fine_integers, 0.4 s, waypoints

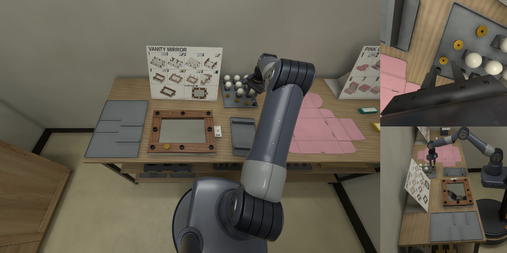R 677 -58 874, -1 1 -100, 66 75 0, 37. Base. Camera 10 166 1515, 52 10 -85, 20 -98 0
67668,-5830,87375,-10992,-29314,-76,3681,0,0,0

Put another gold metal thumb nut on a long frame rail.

68214,-6303,86277,-10990,-29423,-35,3681,8,-16,-1
